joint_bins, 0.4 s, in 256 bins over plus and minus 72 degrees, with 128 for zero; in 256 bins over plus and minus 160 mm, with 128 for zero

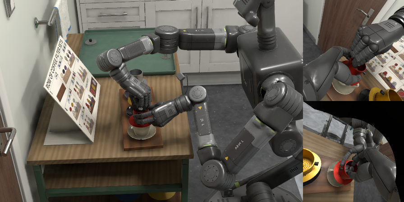R joints 104 3 -85 49 125 -109 -106, 509 2 146, 0 0 -100, -94 34 0, 8, tips 15 30 125, 15 63 125, 6 43 74, -10 40 66, -21 39 59. L joints 49 14 -65 125 -26 -103 136, 508 3 120, 76 -51 -41, -56 -83 0, 51, tips 15 -15 124, 24 -80 126, 7 -81 126, -10 -43 56, -22 -42 51. Torso joints 177. Base. Camera 564 1388 1099, -6 -83 -56, -100 8 -2

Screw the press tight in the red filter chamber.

128 128 128 127 128 128 128 13 128 128 128 129 124 128 128 128 128 128 128 128 128 128 128 128 128 128 128 128 128 128 95 128 128 128 128 128 128 128 128 128 128 128 128 128 128 128 128 128 128 128
